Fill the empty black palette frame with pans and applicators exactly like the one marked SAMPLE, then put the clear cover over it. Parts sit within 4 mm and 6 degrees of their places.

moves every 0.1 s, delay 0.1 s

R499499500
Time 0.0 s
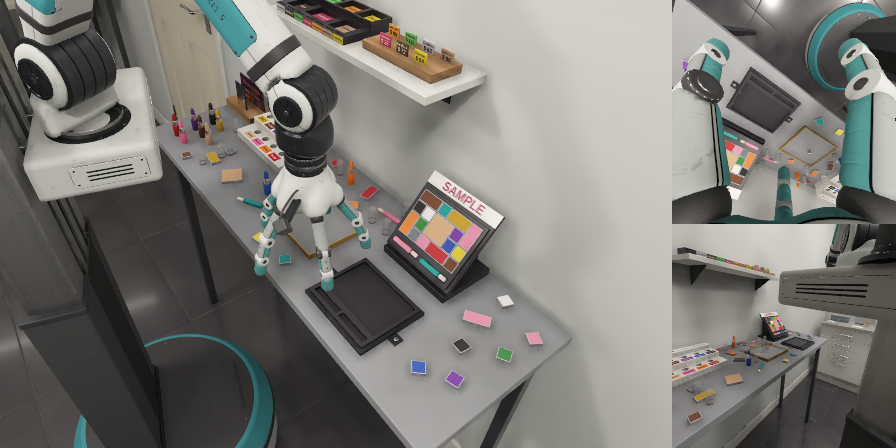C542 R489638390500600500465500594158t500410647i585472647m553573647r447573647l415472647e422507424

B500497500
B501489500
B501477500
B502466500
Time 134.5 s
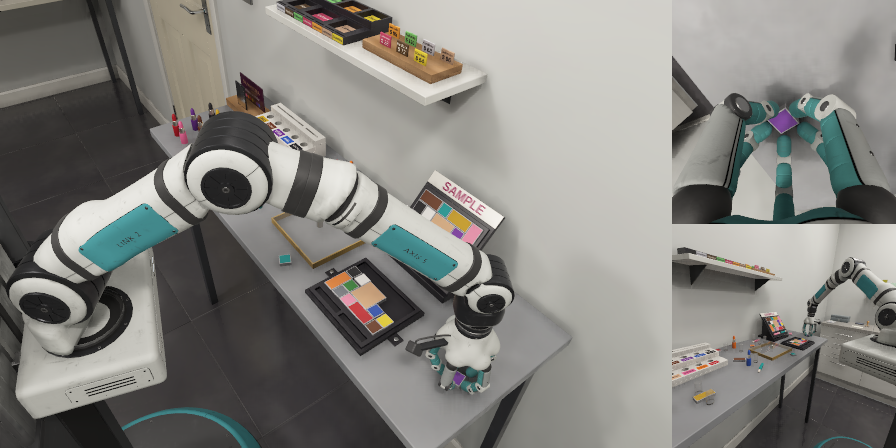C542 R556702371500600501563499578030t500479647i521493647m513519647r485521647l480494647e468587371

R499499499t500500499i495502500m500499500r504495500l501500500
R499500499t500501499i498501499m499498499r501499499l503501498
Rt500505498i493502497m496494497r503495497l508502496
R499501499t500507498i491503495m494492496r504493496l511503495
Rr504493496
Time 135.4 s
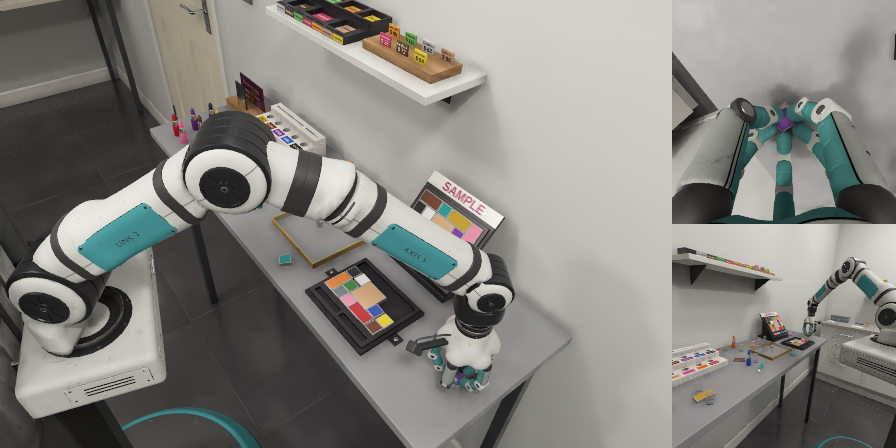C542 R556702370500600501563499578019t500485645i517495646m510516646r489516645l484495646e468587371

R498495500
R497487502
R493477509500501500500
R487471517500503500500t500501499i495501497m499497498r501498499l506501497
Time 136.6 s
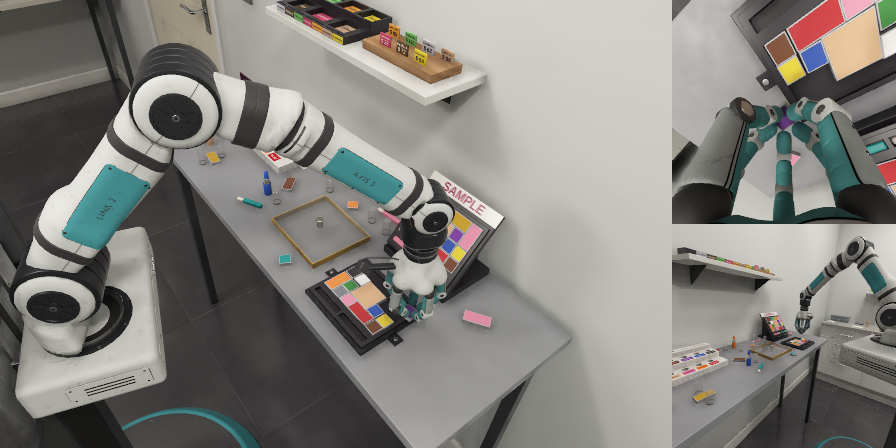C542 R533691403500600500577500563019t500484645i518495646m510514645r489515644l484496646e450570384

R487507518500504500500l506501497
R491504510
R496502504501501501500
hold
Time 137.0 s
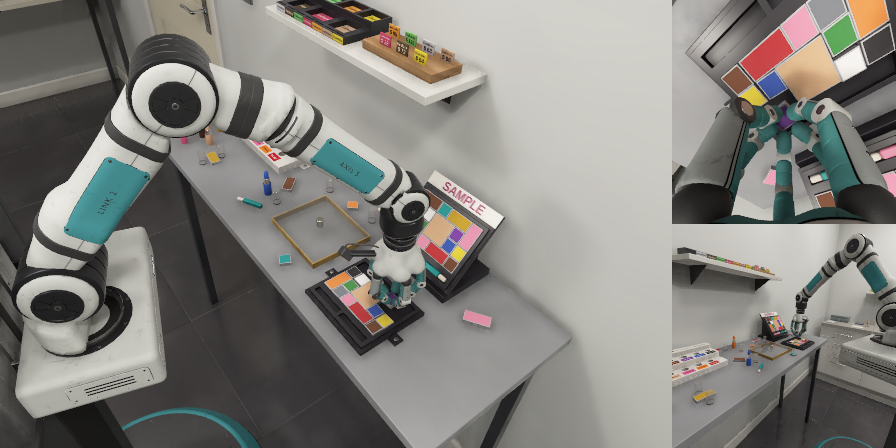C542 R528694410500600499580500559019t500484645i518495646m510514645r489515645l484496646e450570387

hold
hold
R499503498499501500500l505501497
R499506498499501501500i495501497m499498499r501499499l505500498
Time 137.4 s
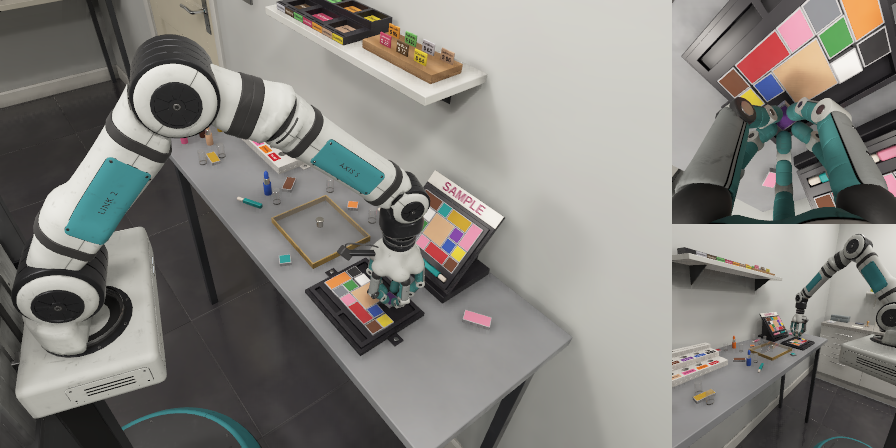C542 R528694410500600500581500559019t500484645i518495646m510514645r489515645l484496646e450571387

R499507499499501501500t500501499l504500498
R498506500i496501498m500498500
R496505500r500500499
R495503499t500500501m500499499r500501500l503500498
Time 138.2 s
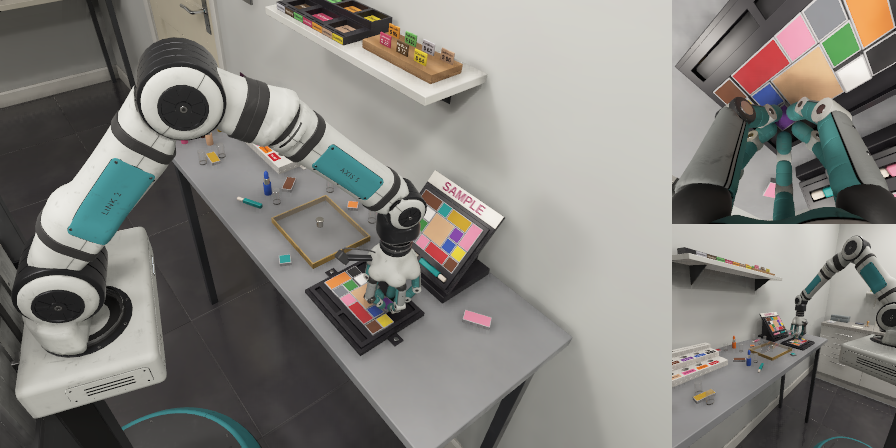C542 R527698410499600498582502558023t500481646i518494646m511515645r488517645l483495645e451572388

Rl495498501
hold
hold
R499493501r499501500
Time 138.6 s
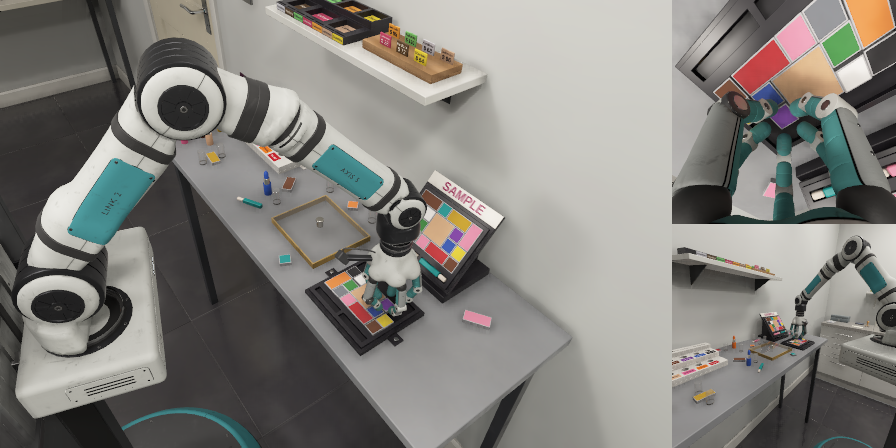C542 R527698410499600498582502558032t500476647i523492647m514519647r486519646l477493647e451572388

R497487505500501500500t500499500i501500500m501502500r498502500l498499500
R492482514500504500500t500495500i505499500m503504500r496505500l495498500
R486480524500506500500t500492500i508498500m505507500r495507500l492497500
R481483535500508500500t500489500i510497500m506509500r494509500l490497500
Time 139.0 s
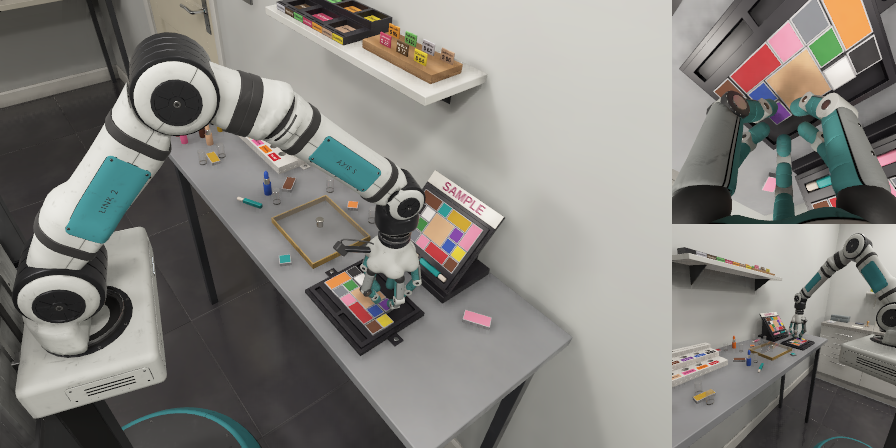C542 R524693415499600498584502555038t500473647i525492647m516521647r484522646l474492646e447569389

R479488542500510500500t500489500i511496500m507510500r493509500l489497500
R477493546500511500500t500489500i511496500m507510500r493509500l489497500
R476495547500511500500
R476496546500511500500
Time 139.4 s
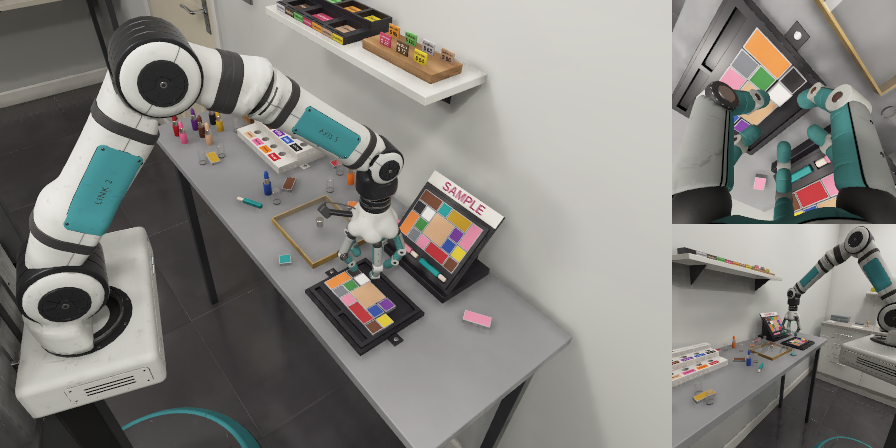C542 R515688434499600498591502541064t500459647i538488647m523532647r476532646l462488647e441567396

R476497545500511500500l498499500
R476498546500511500500
R476498548500511499500
R477499548500511499500
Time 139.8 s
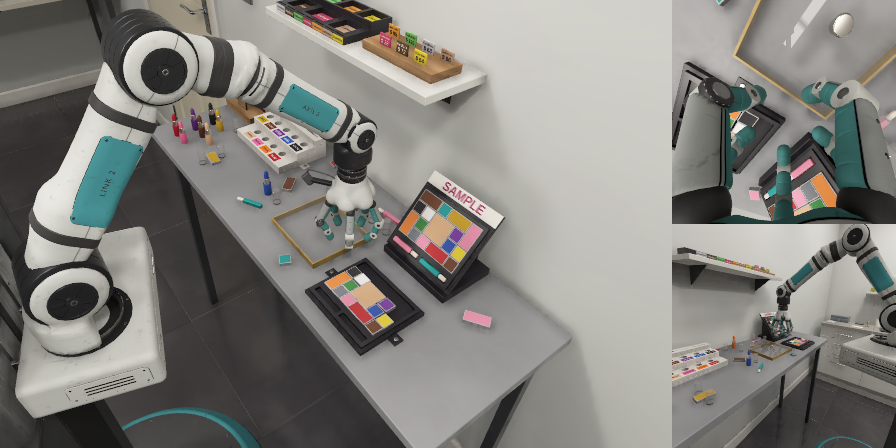C542 R504687455499600497597502525070t500457647i541487647m525535647r475534646l459487647e437569405

R477499546500511500500
R477499544500511500500
R477498543500511500500
R476498544500511500500
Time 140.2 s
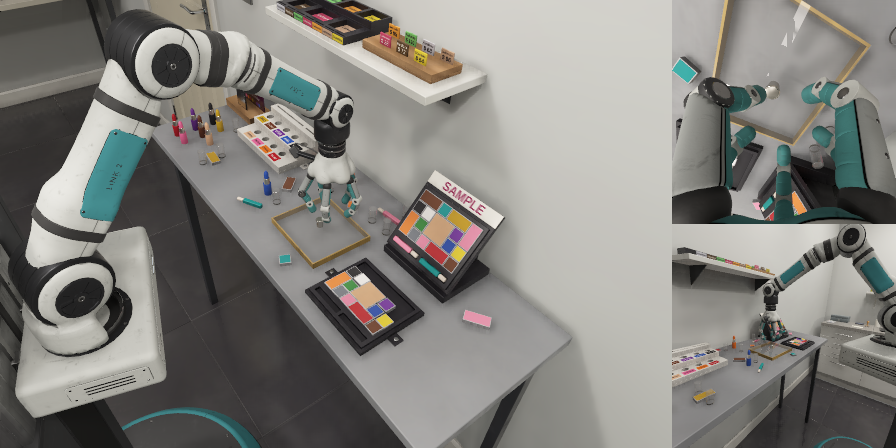C542 R494687476499600496600501508070t500457647i541487647m525535647r475534646l459487647e435573415

R476498545501511499500
R475499545501511499500
R475500544500511500500
R474504543500509500500
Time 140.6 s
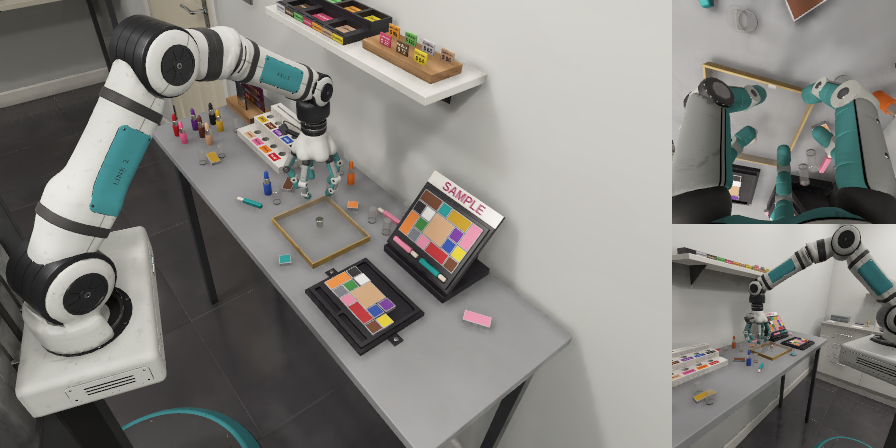C542 R483687496500600496600500490070t500457647i541487647m525535647r475534646l459487647e432579425

R473507541501507500500
R474507534501504500500
R477507525
R483506515
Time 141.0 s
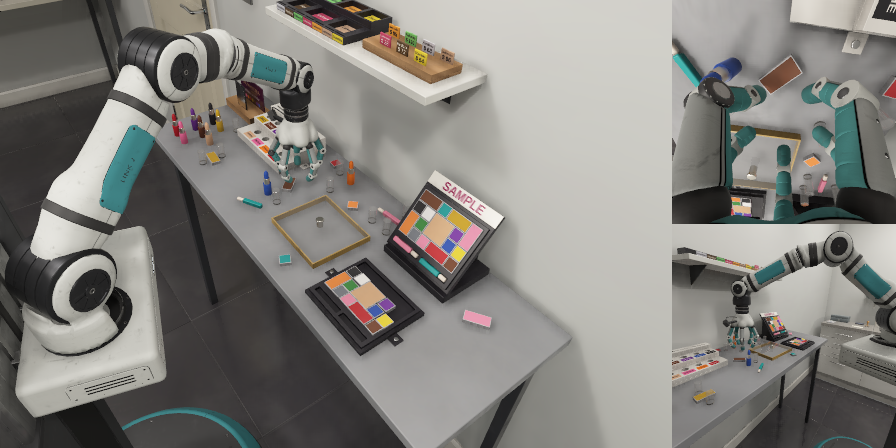C542 R471690513499600495598500482070t500457647i541487647m525535647r475534646l459487647e429586434

R489504507
R495501502
hold
hold
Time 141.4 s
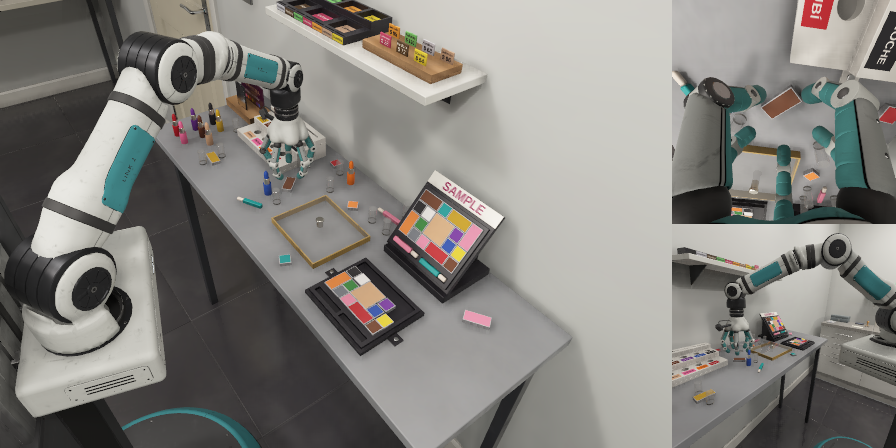C542 R467692517499600496598500482070t500457647i541487647m525535647r475534646l459487647e428587435

hold
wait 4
R500498498
hold
hold
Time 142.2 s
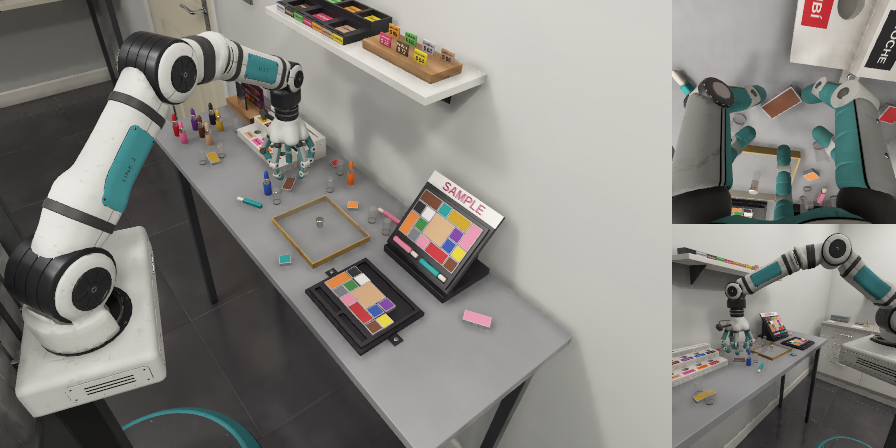C542 R468692517499600496598500482070t500457647i541487647m525535647r475534646l459487647e428587435

R499499499
R499504498t500504500i496501500m498497500r502498500l503501500
R498514496t500505500i495502500m497495500r503497500l505501500
R498517496t500505500i495502500r503497500
R498513497t500504500i496501500m497496500r502497500l504501500
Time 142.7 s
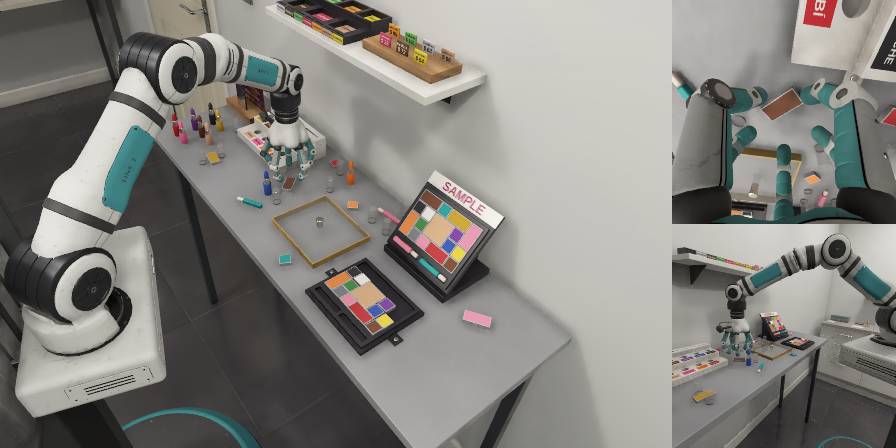C542 R467696516499600496598500482063t500461647i537488647m523532647r476533646l462488647e428588436

R498509498i496501499m498497499l503501500
R498508498t500506498i491503497m495493497r504494498l508503498
R499506498t500502500i497501500m498498500r501499500l502501500
R500504499t500504501i497501501m498497501r502497501l504502501
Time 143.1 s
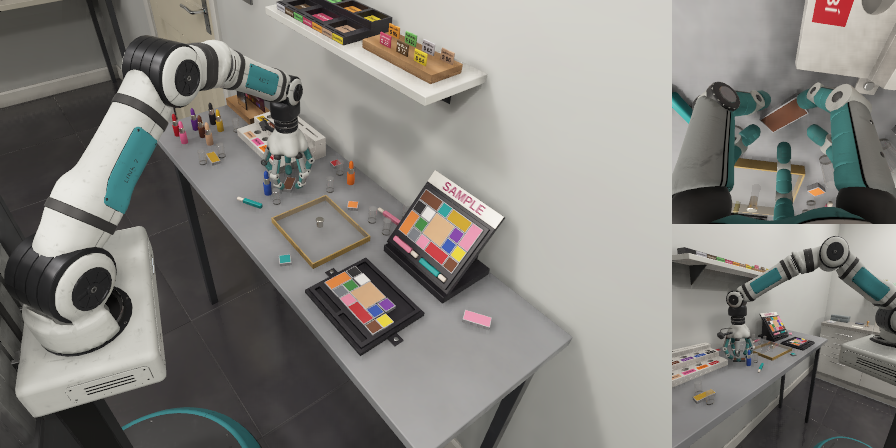C542 R467701515499600496598500482052t500466646i531490645m520527645r479529645l468489646e429590437

R500502499t500503501i498501501m499499501r501498501l503501501
Rt500504500i501500500m498497500l504501500
Rt500506500m497496500r503496500l506502500
Rt500505500i501499500m497496500r503496500l501500499
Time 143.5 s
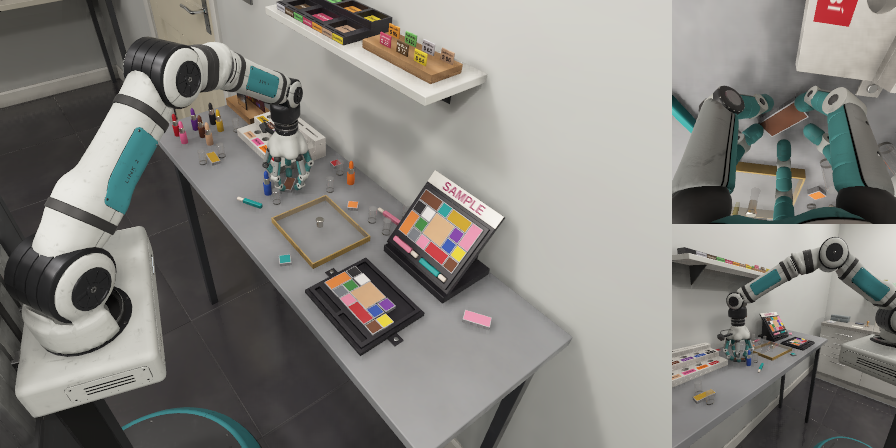C542 R467702515499600496598500482047t500470647i531490646m518525646r480527646l469490647e429590437

Rt500505500m497496500
Rt500505500i500499500m497496500r503496500
Rt500505500m497496500r503496500
Rt500505500m497496500r503496500
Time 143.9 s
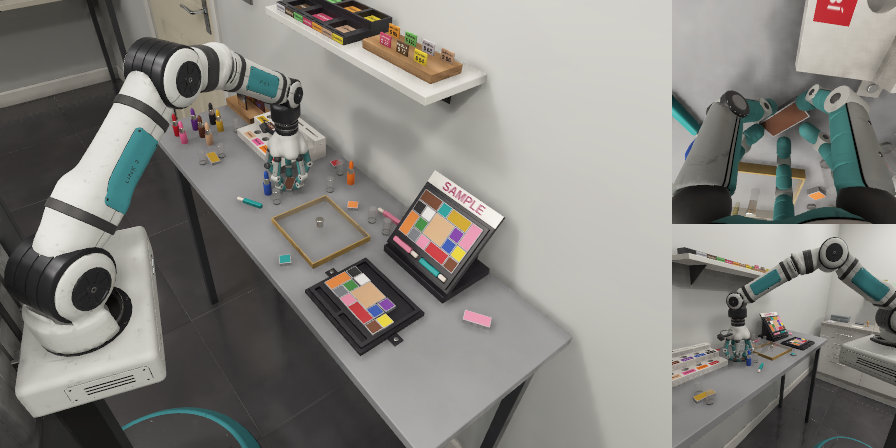C542 R467702516499600496598500482035t500476647i532490646m515520647r484522647l469490646e429590437

Rt500505500m497496500r503496500l499500500
Rt500505500m497496500r503496500
Rt500505500m500499500r503496500
Rt500500499r503496500
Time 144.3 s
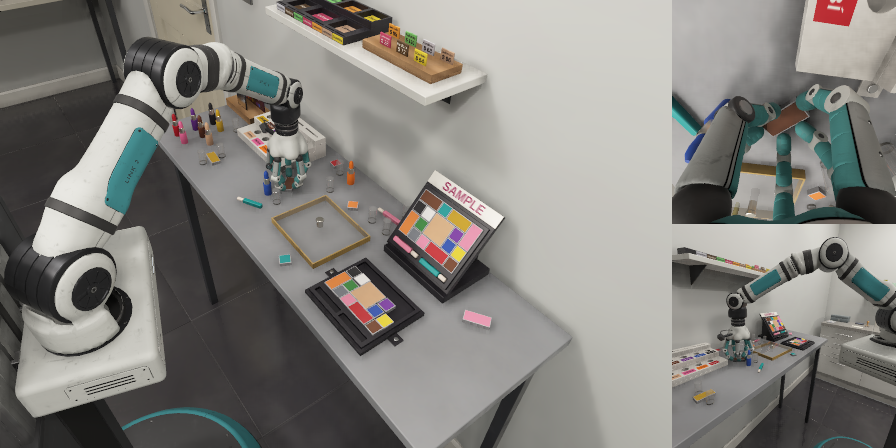C542 R467702516499600496598500482025t500481647i532490646m512517647r487518647l469490646e429590437

Rt500503499i499500500m498497499r501499499l501500500
Rt500506497i494502498m495493496r503495496l505501498
Rt500508497i492503498m494491496r504494496l507502498
Rl507502498
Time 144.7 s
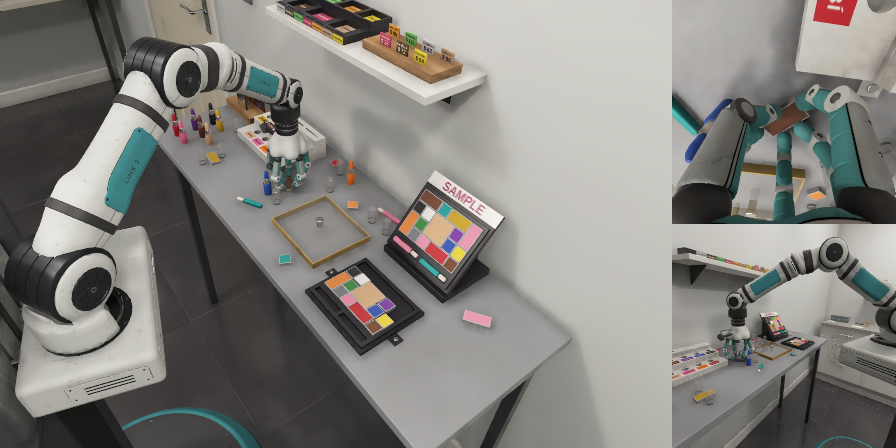C542 R467702516499600496598500482019t500485646i531490646m510515646r489516645l469490646e429590437

Ri494502498
hold
Rt500504498
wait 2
R499495498
R500487496500499500500
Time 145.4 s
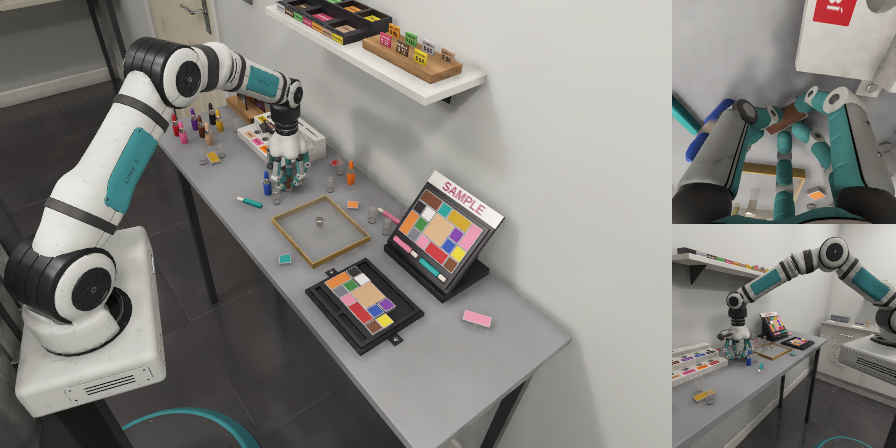C542 R467701515499600496598500482018t500485646i530491646m509515646r490515645l469490646e429589437

R506478489500496500500
R513474481500494500500
R520475471500491500500
R526477463500489500500
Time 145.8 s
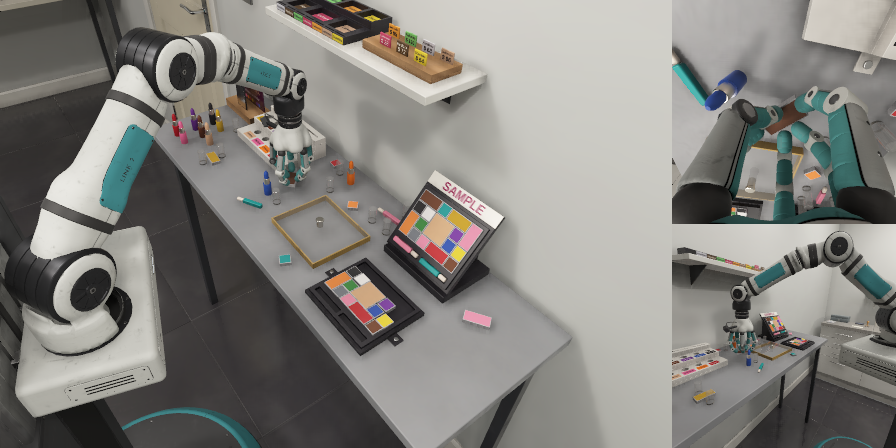C542 R472692508500600496600500491018t500484646i530491646m509515646r490515645l469491646e429582430

R528482457500488500500
R528489453500487500500
R526496453501487500500
R525499454501488501500
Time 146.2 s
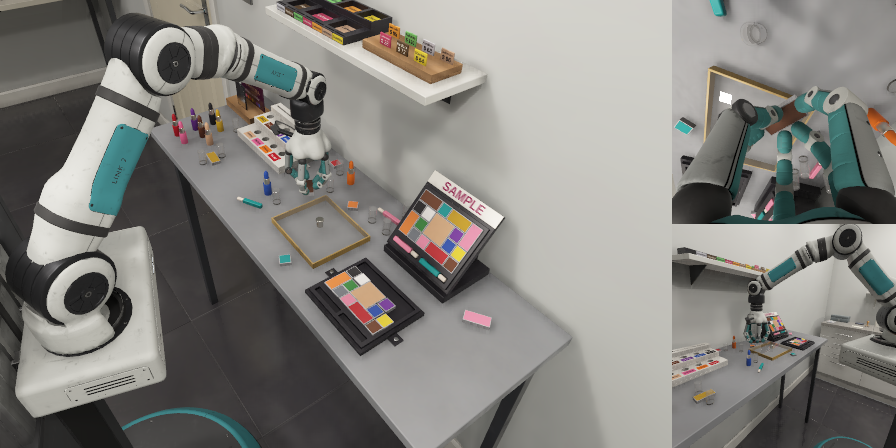C542 R485687488500600497599500510018t500484646i530491646m509515646r490515645l469491646e432574419

R526500453501488500500
R528500452501487500500
R528500452500487500500
R528500453500488500500
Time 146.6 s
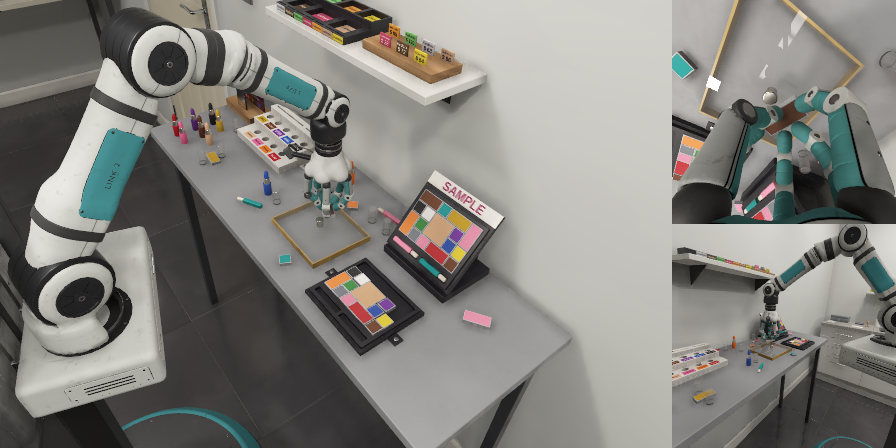C542 R498687468500600499596501530018t500484646i530491646m509515646r490515645l469491646e436570409

R528502455501488499500
R527505455501487499500
R526505457500487500500
R525506460500488500500
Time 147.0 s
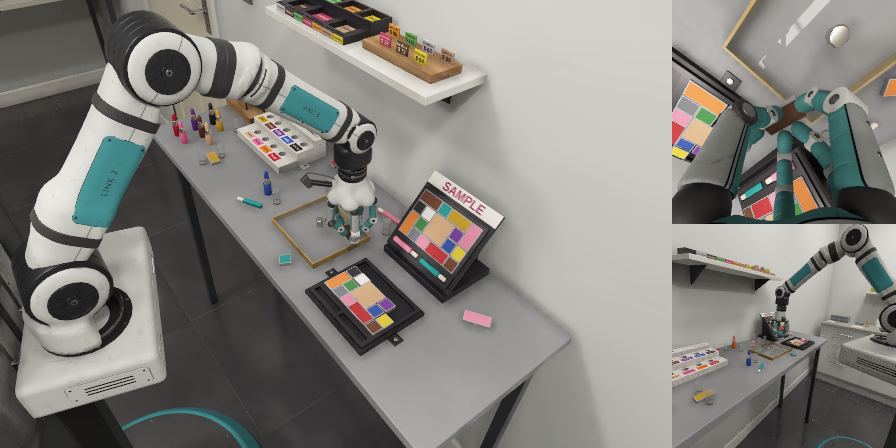C542 R510689449500600500588500548018t500484646i530491646m509515646r490515645l469491646e441569401

R522507465500490499500
R518507470499492499500
R512505479499494500500
R506503487500497500500
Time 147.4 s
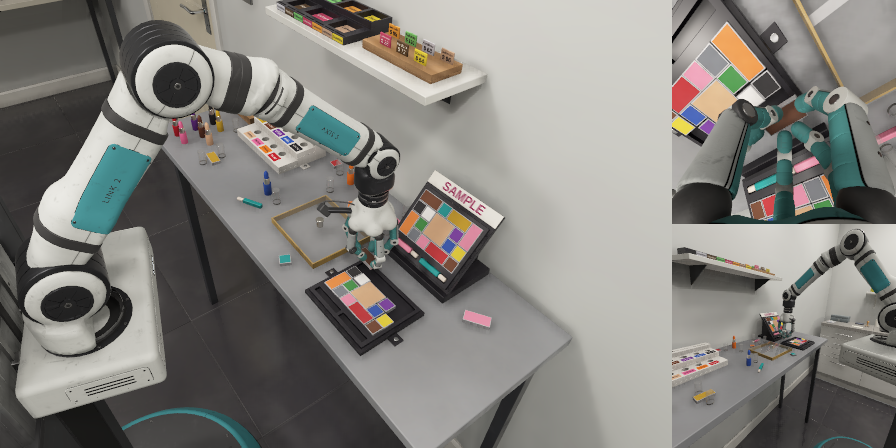C542 R519693436500600500581500559018t500484646i530491646m509515646r490515645l469491646e446570397

R502501493
hold
hold
R499499499
R499500498500499499500
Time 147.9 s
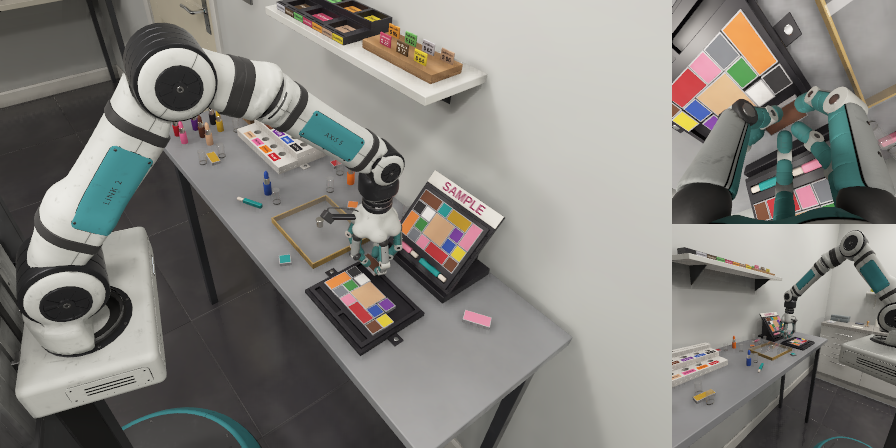C542 R519693435500600500581500559018t500484646i530491646m509515646r490515645l469491646e446570396

R498504497500498497500t500503498i496501498m498495497l506501498
R498508497500498496500m499496497r501497498l505501498
R498508498500498497500i497501499m499496498r501497499
R498506499l504501498
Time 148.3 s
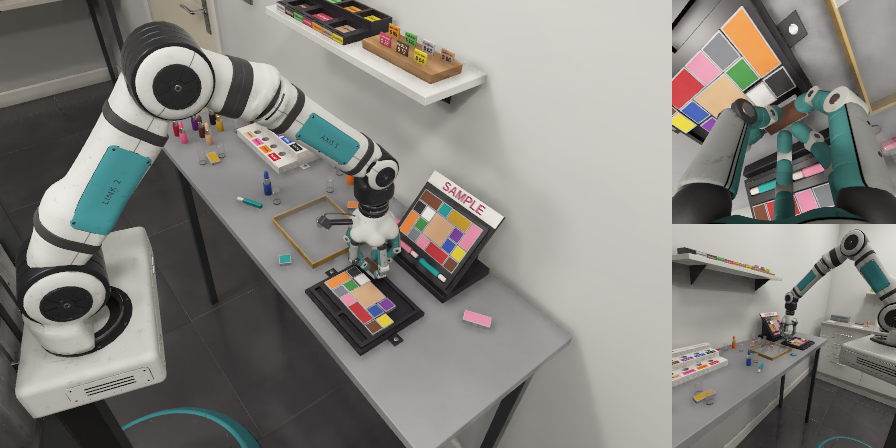C542 R519696434504600500579497562018t500484646i530491646m509514645r490515645l469490646e445570397

R495503498500500500500t500503499m499497499
R492501496i497500499r500498499l504501499
R494501497499500502500
R498503499497500504500
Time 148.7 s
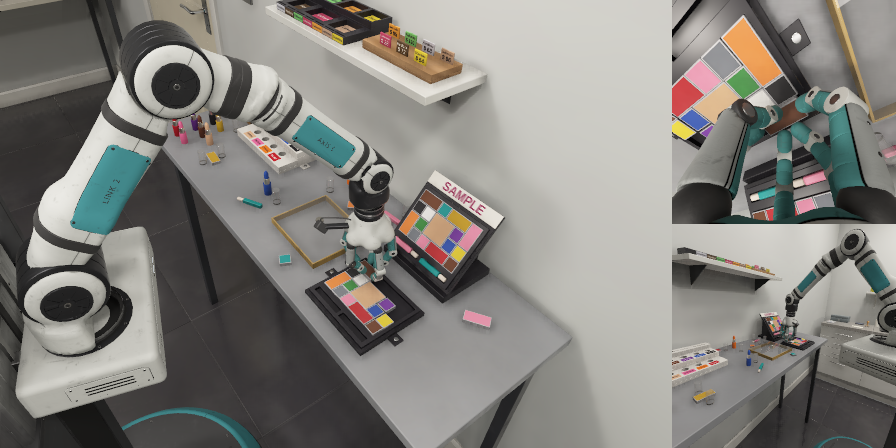C542 R517697434504600499579497562018t500485646i530491646m508516646r490515645l469491646e445570397

R500503500m500496498
R501501500499500502500t500501499r500498499
Rt500496500i499500500m503500499r497502500l502500499
Rt500487501i502499501m509508501r492509502l499499500
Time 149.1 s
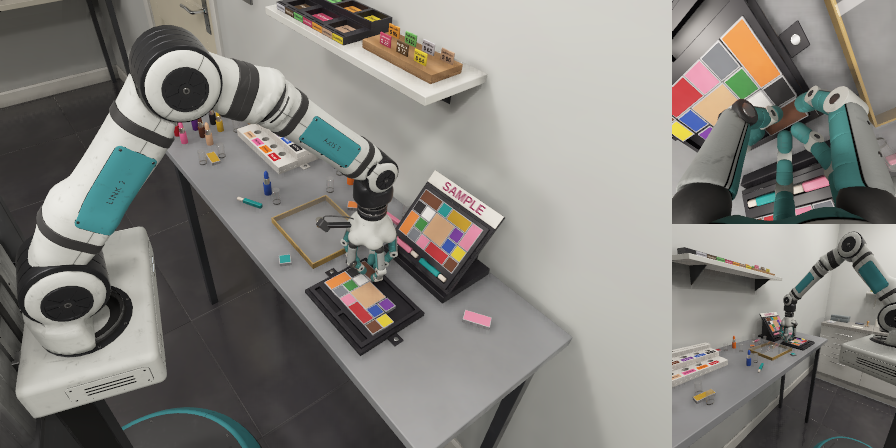C542 R517698434500600497579502562018t500484646i530490646m508515645r490515645l470491646e447572398

Rt500481501i504498501m512514501r489514502l496498500
Rt500483500m511513501
hold
Rt500496500
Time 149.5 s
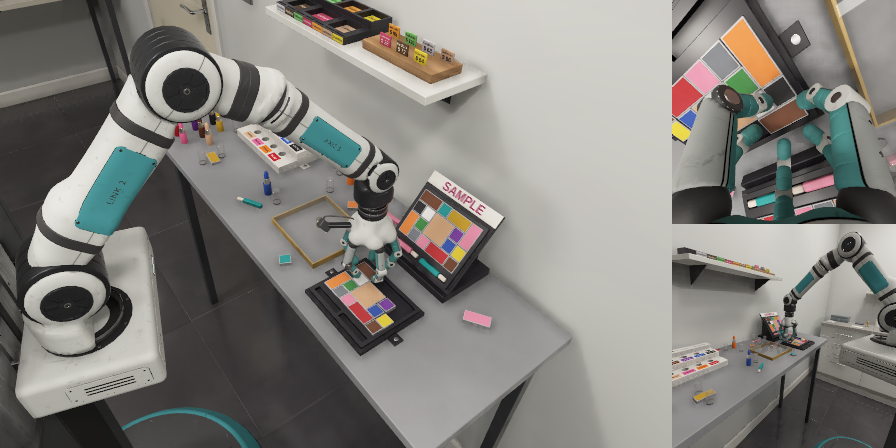C542 R517698434500600497579502562053t500465646i534489647m520528646r480528647l466489646e447572398

hold
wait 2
R498493498500499500500
R496485498500496500500t500502500i498501500m499499500r501499500l501500500
R492481500500489500500t500503499i496501499m498498499r503496499l503501499
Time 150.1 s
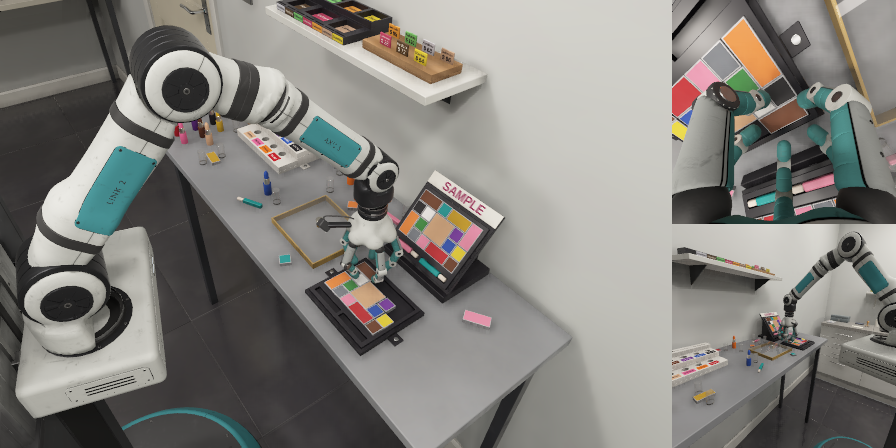C542 R517697434500600497578502563056t500463647i534489647m522529646r479529647l466489646e445570397

R487481502500481501500t500504499i495502498m497496499r504495498l505502499
R482485503500474501500t500501500i499500500m500501500r500499500l499500500
R478489504500469501500t500502499i497501499m498497499r502497499l503501499
R476492504501467501500t500499501i502500501m500501501r498502501l499499501
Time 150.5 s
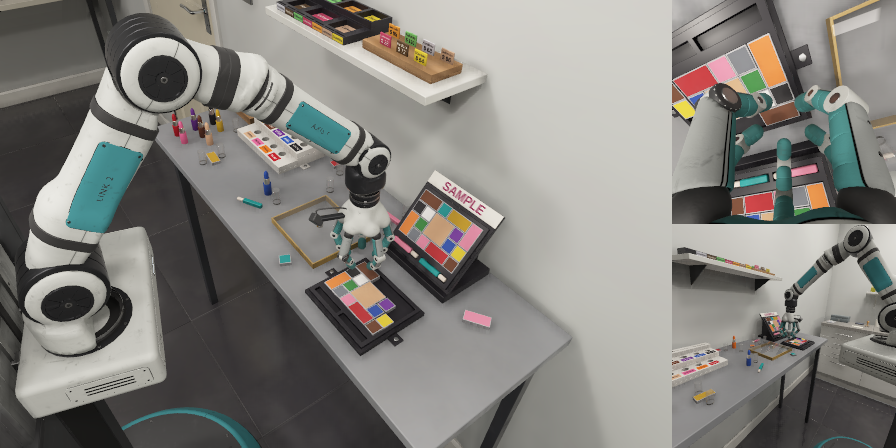C542 R511690435500600497554502584050t500467646i531490646m520527646r481525646l468490646e439566396

R476494503501466500500
R476496503501465500500t500499501m501501501
R477498504501466500500
R477500504501466500500
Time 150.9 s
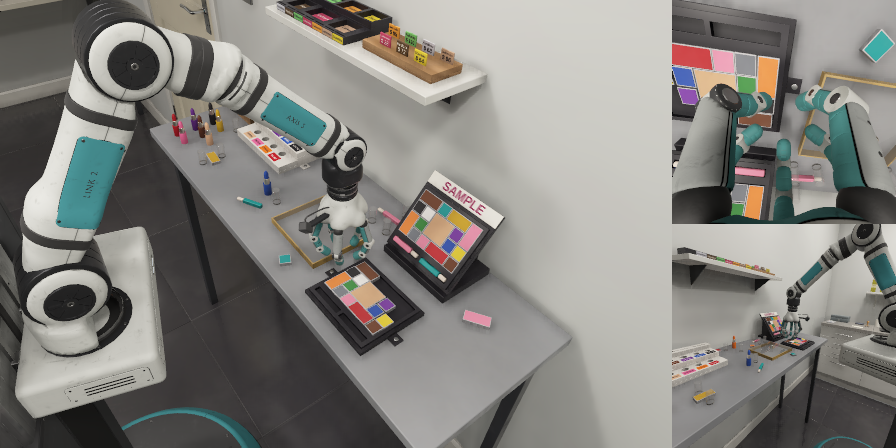C542 R500688437501600499504501600052t500466647i532490646m520527647r480527647l468489647e431561394

R477500505500465500500r500501500
R477499504500466500500
R477499503501466499500
R477500503501466499500
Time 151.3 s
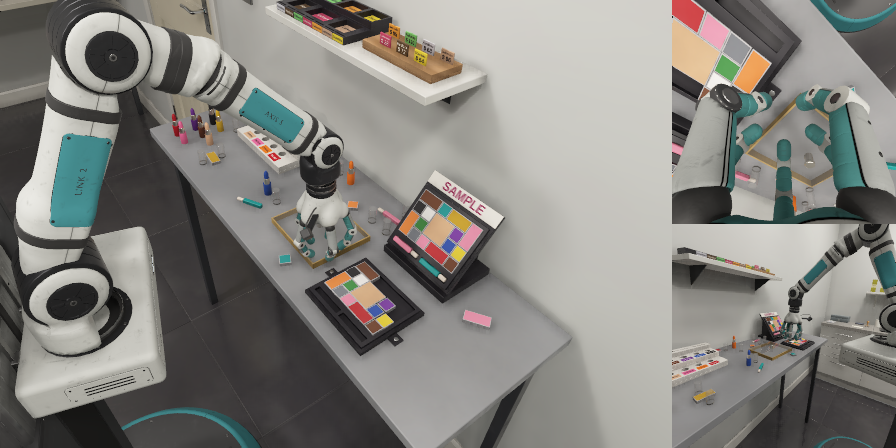C542 R490688440503600500453501588052t500466647i532490646m520527647r480528647l468489647e426559393

R477501503500466499500
R478502504500465499500
R478503506500465499500
R477505505500466500500
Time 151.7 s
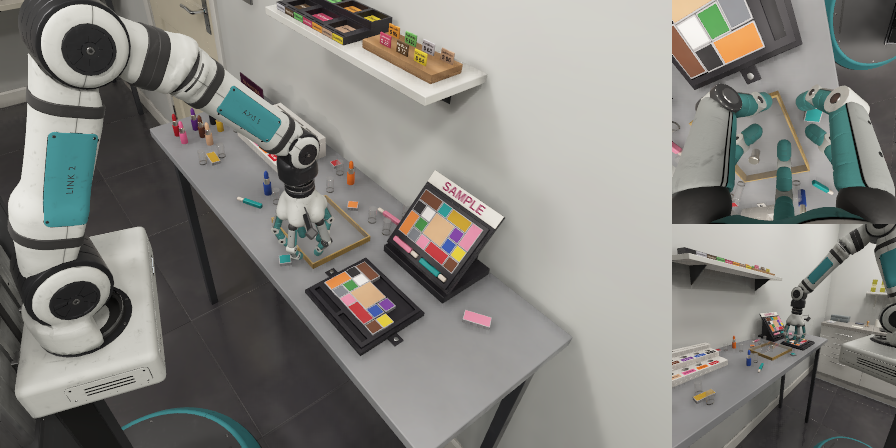C542 R480689442504600502414502552052t500466647i532490646m520527647r480528647l468489647e421557392

R478505503499468500500
R481504502499472499500
R483503502500477499500
R488502502500484500500
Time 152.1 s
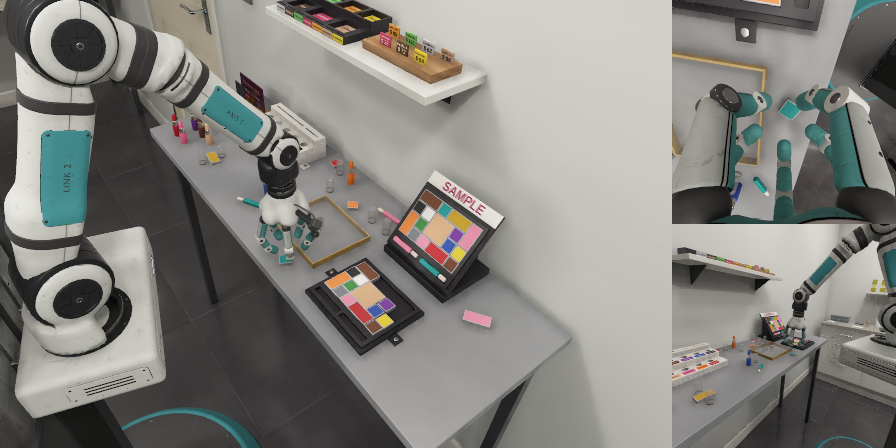C542 R471691444504600502400504508052t500466647i532490646m520527647r480528647l468489647e418556392

R493502501500490500500
hold
R499499499500499500500
hold
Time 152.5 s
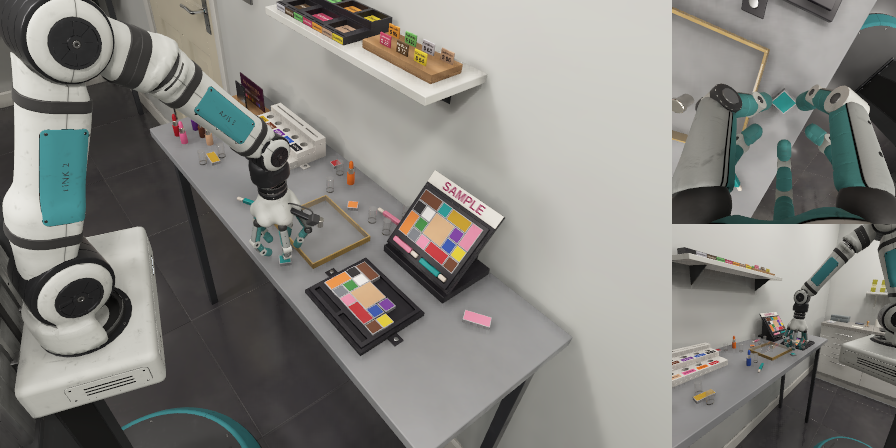C542 R469692444504600502400504495052t500466647i532490646m520527647r480528647l468489647e417556392

R499499499
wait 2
R501509497500499500500t500504500i497501500m498497500r502497500l503501500
R501519496t500505500i496501500m497496500r503496500l505502500
R501518497t500505500i495501500r503496500
